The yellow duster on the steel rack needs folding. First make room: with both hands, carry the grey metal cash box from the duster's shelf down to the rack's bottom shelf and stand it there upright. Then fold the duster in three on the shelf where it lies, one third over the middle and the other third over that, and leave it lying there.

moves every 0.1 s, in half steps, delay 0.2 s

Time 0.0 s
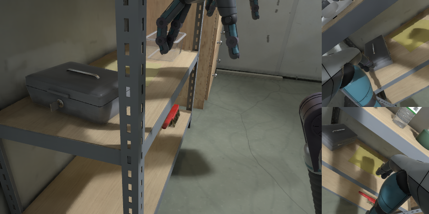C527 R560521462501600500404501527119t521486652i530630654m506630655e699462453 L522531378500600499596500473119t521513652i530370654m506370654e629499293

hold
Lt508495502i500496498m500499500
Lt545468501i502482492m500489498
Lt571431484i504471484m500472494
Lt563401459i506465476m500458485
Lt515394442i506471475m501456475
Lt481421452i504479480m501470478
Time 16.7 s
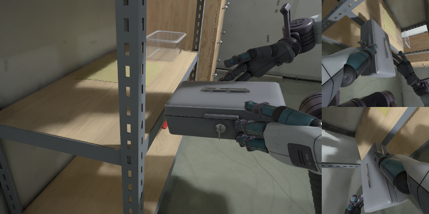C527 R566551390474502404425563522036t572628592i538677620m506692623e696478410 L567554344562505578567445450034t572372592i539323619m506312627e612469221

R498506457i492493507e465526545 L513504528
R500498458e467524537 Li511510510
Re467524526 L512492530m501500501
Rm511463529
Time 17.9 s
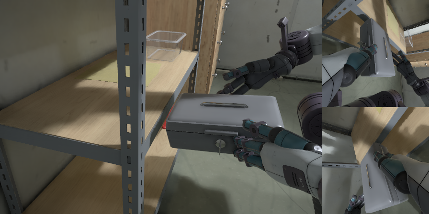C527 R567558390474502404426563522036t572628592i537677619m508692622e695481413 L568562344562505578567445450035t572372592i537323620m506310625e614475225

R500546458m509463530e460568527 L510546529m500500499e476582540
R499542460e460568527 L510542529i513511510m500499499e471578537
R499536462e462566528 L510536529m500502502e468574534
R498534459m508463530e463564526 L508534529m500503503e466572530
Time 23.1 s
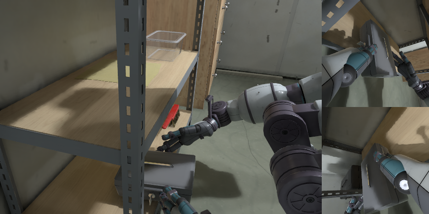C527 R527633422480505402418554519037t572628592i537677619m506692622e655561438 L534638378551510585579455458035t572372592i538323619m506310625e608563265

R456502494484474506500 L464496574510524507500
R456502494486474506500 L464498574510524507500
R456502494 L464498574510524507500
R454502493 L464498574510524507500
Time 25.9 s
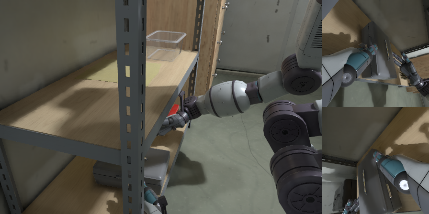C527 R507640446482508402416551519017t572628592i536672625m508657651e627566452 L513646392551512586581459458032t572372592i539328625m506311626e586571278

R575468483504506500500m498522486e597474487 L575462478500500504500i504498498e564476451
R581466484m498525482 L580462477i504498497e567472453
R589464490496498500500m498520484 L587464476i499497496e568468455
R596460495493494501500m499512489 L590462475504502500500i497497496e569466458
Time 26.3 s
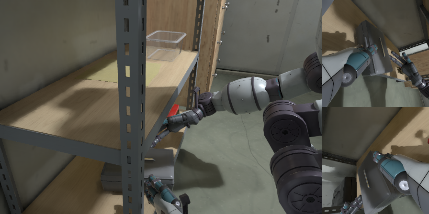C527 R519634443478511403417551525025t572628592i537677620m508670644e642563449 L525640389550513585581459458033t572372592i541326624m506311626e595568271

R598458499495492502500m499509491 L590458475i496497497
R597452502496490503500 L580452477504504500500
R584436510505490504500 L553434481
R574420518514492509500 L527416486
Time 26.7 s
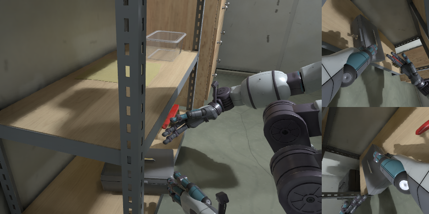C527 R539626442481510402416551521034t572628592i537677620m506688628e659555449 L543631384551513585581460457035t572372592i538323619m506311626e609561262

R567408523522494510500 L505402489
R563404526526494510500 L496396494
R560400527528494511500 L489394495
R558400528528494511500 L489394495
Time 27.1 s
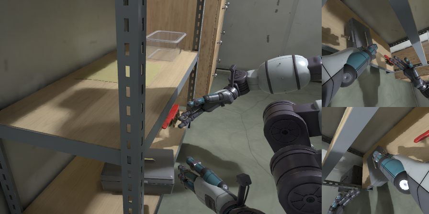C527 R555607447486523404412542523035t572628592i537677620m506690626e681539451 L548611381552512584581461456035t572372592i538322619m506311626e615551248

R552404525528494511500 L491398496
R544410524528494511500 L492408498
R526420519531494513500 L493426501
R511432514533494514500 L495444502
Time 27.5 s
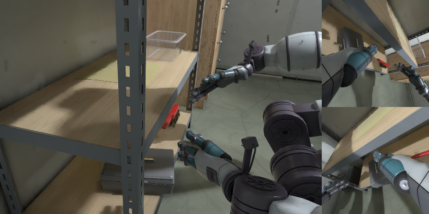C527 R566588453486542410408529528035t572628592i537677620m506690626e695524449 L547590381552512584580460456035t572372592i538322619m506311626e613546240

R499440511533494514500 L496454505
R497442512535494515500 L497458507
R495444511535494515500 L497460507
R495444511536494513500 L497460507
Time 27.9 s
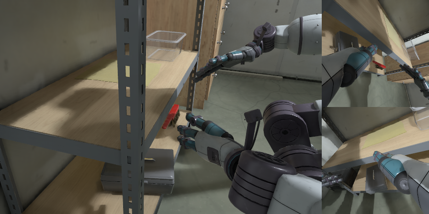C527 R567576456485562423405513529035t572628592i537677620m506690626e701517446 L546580381552512584580460456035t572372592i538322619m506311626e612545238

R495446511536494513500 L497460507
R495446511536494513500 L497460507
R496446509535494515500 L497460505
R493446510535494515500 L497460505
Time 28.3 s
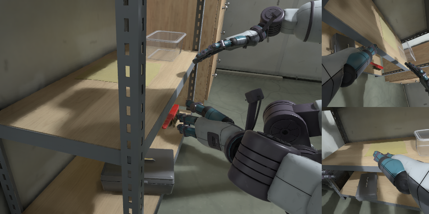C527 R565565459481578440403496526035t572628592i537677620m506690626e704513443 L545571383553512584580460455035t572372592i538322619m506311626e612545238

R485452513534496512500 L497460507
R469460518532496511500 L495464506
R441472529526496510500 L497468505
R418482536522496510500 L497472505
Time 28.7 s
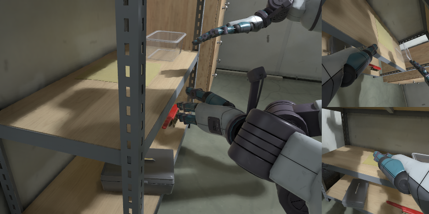C527 R563557462476587458404483520035t572628592i537677620m506690626e706511440 L544564384553512584580461455035t572372592i538322619m506311626e612546239

R404490543518496509500e432556585 L497474505
R399490544519498507500e423558587 L496474505
R396490545519498507500e416552586 L498474504
R397492544519498507500e414546581 L498474504
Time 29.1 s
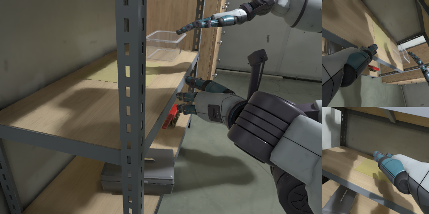C527 R546553470471591471404474514035t572628592i537677620m506690626e697519452 L544559385553512584580460455035t572372592i537322619m506311626e612547240

R399492544518498509500e413540574 L498476504
R404492543516498508500e417534566 L498476504
R424494534514500507500 L498480504
R447496523511500505500 L498486504
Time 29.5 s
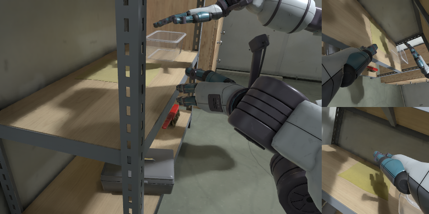C527 R522551481467593483406468508035t572628592i537677620m506690626e675530473 L544553386553512584580460455035t572372592i538322619m506311626e612548242

R473498509
hold
hold
hold
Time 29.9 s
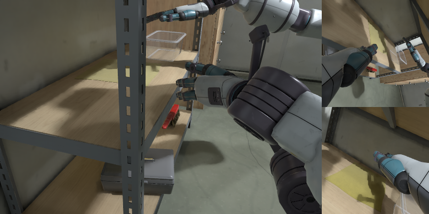C527 R514551484465593487406466506035t572628592i537677620m506690626e668532478 L543551386553512584580461455035t572372592i538322619m506311626e612548242

L503518499
L505542498500504500500
R500500500 L508574497500508500500
L508596497500510500500e477500489
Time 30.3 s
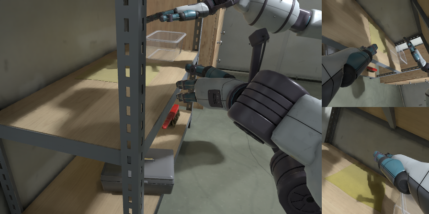C527 R515551484465593487406465506035t572628592i537677620m506690626e668532477 L544553386553512584580461455035t573372592i538322619m506311626e612548242

L511610496500510500500e480504495
L512612497500510500500e479510501
L511614496498510499500e479514507
L510614498498510499500e481518517
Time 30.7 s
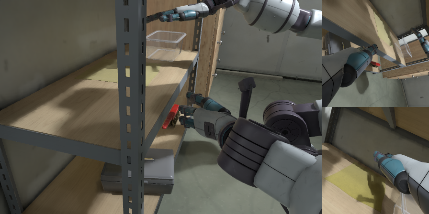C527 R515551484465593487406465506035t572628592i537677620m506690626e668532477 L546576385559511580576461448035t573372592i537322619m506311626e606549240

L511614501500510500500e485522526
L511614505499508502500
L509614509497506501500
L508612511497506501500
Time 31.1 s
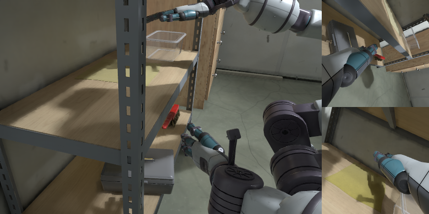C527 R514551484465593487406465506035t572628592i537677620m506690626e668532477 L548596385564510576573461444035t573372592i537322619m506311626e603552243

L507612512
L507612512497504501500
L507610512497504501500
L500602513497504501500
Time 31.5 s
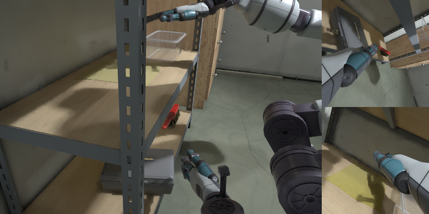C527 R514551484465593487406465506035t572628592i537677620m506690626e668532477 L550620387567511574571461441035t573372592i537322619m506311626e602558253

L490586517
L478568518499502502500
L470546517
L464526514
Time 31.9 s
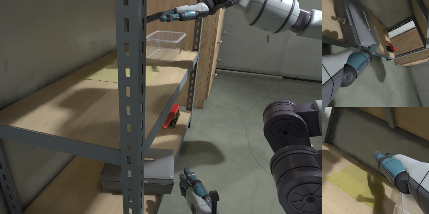C527 R514551484465593487406465506035t572628592i537677620m506690626e668532477 L548641390569510572569461439035t573372592i537322619m506311626e597566268

L463510511
L462504510497500501500
L462500510
L462500510
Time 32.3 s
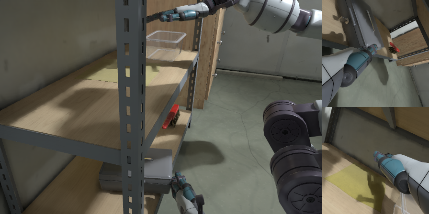C527 R515551484465593487406465506035t572628592i537677620m506690626e668532477 L541644393569511572569461439034t573372592i537324621m506311626e591569272

L464500509i500498498
L466496510i500498497
L486488502
L506476492
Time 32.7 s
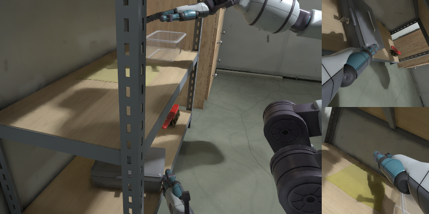C527 R514551484465593487406465506035t572628592i537677620m506690626e668532477 L534644395569511572569460440035t573372592i537323620m506311626e587570274

R500500500 L531460482
L545446475i500500501
L545430475500498500500
L533414478501496498500i500501501
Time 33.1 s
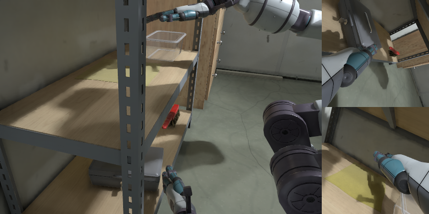C527 R514551484465593487406465506035t572628592i537677620m506690626e668532477 L538637392569512571569460440035t573372592i537322618m506311626e591567268

L519400483503496499500
L510392483503496499500e516464434
L508386484501496498500
L508386484501494498500
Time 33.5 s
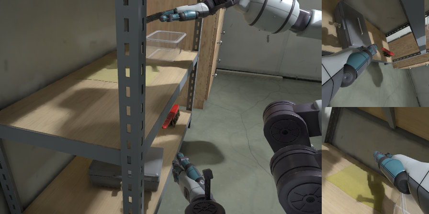C527 R514551484465593487406465506035t572628592i537677620m506690626e668532477 L543620389567512573571460442035t573372592i537323619m506311626e597562258

L507386486503494499500
L503386488503492499500
L498386495503492499500
L498386499501490498500
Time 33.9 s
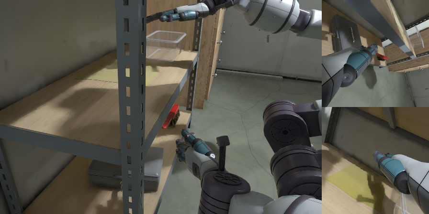C527 R514551484465593487406465506035t572628592i537677620m506690626e668532477 L544596386564512576573460445035t573372592i537323619m506311626e599554245

L497386501501490498500
L497386501503490499500e529486492
L497388501503490499500e532492502
L497394501503490499500
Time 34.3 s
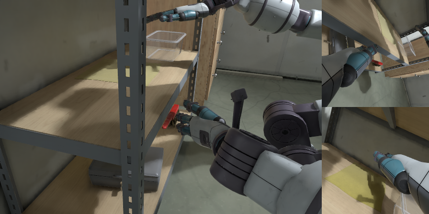C527 R514551484465593487406465506035t572628592i537677620m506690626e668532477 L544573386558512580577460450035t573372592i537323619m506311626e602549238

L497414501501492498500
L497440501500494500500
L497470501
L500490500
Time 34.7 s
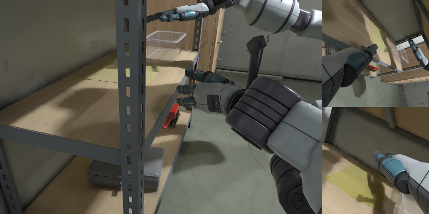C527 R514551484465593487406465506035t572628592i537677620m506690626e668532477 L543553386553512584580460455035t573372592i537323619m506311626e609548240

hold
hold
hold
Lt512509505i497506507m500509509
Lt527538524i492518518m499552529
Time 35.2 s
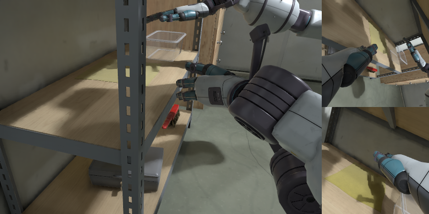C527 R514551484465593487406465506035t572628592i537677620m506690626e668532477 L543551386552512584580460456035t573372592i537323619m506311626e610548240

Lt518574546i487536528m500610512
Lt477602556i489537525m502617466
Lt430605539i492525514m503577443
Lt431572516i497515507
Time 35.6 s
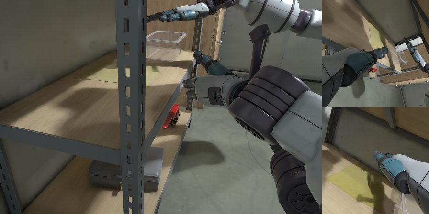C527 R514551484465593487406465506035t572628592i537677620m506690626e668532477 L543551386552512584580460456031t597406614i529341637m505369655e610548240

hold
Lt484513497m501501492
Lt494505498
Rt506497502i499498503m500497502
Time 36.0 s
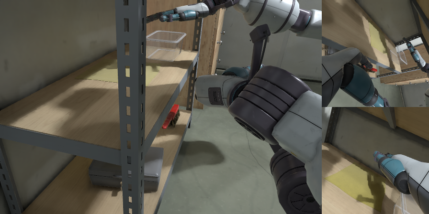C527 R514551484465593487406465506035t572628592i537677620m506690626e668532477 L543551386552512584580460456083t525511653i522370652m508445598e610548240

Rt524475516i494487514m499472520
Rt525440538i489474523m499408524
Rt496406554i488464525m501376483
Rt442391547i490466519m503402446
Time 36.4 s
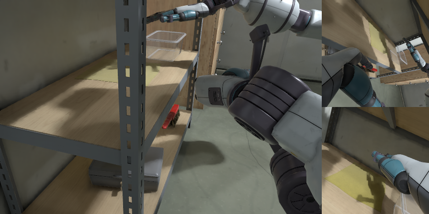C527 R514551484465593487406465506035t581622595i535674624m506682633e668532477 L543551386552512584580460456086t521514652i522370652m509445593e610548240

Rt427414524i495477511m502457445
Rt450452504
Rt476480496m501499493
Rt491493497
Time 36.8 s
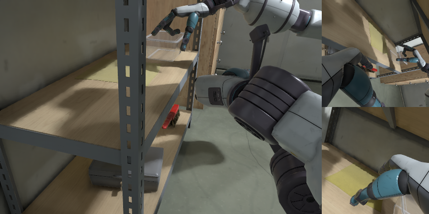C527 R514551484465593487406465506075t536498655i522632652m508555597e668532477 L543551386552512584580460456086t521514652i522370652m509445593e610548240

Rt494497499
L501500503
L502502505500502500500
L502502510499504502500
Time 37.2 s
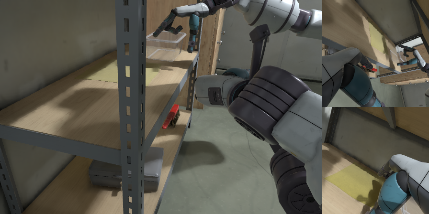C527 R514551484465593487406465506085t522486652i522629653m509555594e668532477 L543551386552512584580460456086t521514652i522370652m509445593e610548240

L501502512496506503500
L503504517494506504500
L504506520493508505500e470518512
L505506522492510507500e461520512
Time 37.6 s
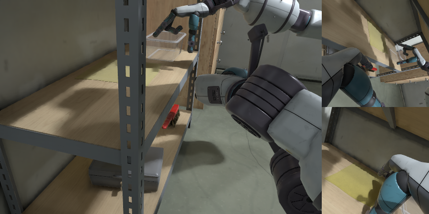C527 R514551484465593487406465506085t522486652i522629653m509555594e668532477 L544551388554513583580461454086t521514652i522370653m509445593e608549242

L504508524489512508500e455522516
L502508528489512510500e454526522
L501510530488512512500e448528524
L500512529485510513500e443528526
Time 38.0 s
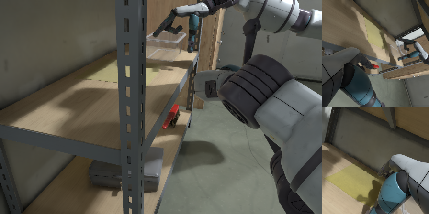C527 R514551484465593487406465506085t522486652i522629653m509555594e668532477 L545553392559520578578461451086t521514652i522370653m509445593e601554245

L497512530482510514500e439528530
L495512529481510515500e433526532
L491512529481510517500e428524534
L487514527481508517500e424522534
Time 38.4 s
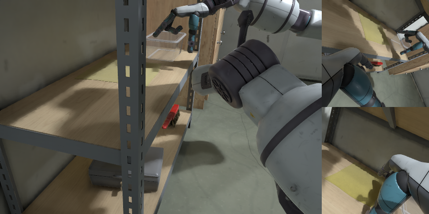C527 R514551484465593487406465506085t522486652i522629653m509555594e668532477 L545556398562533571578463449086t521514652i522370653m509445593e590559250

L482512524480508519500e420520537
L478512523479506521500e419516539
L473508523478502523500e416512540
L470508521478500523500e416508540
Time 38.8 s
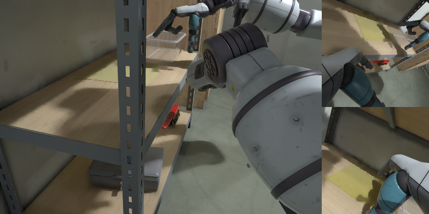C527 R514551484465593487406465506085t522486652i522629653m509555594e668533477 L542560403561550561579465450086t521514652i522370653m509445593e575564257

L464504518478500523500e414504541
L462502515479498525500e415500539
L461498512479494525500e417496538
L457496510482492524500e420494537
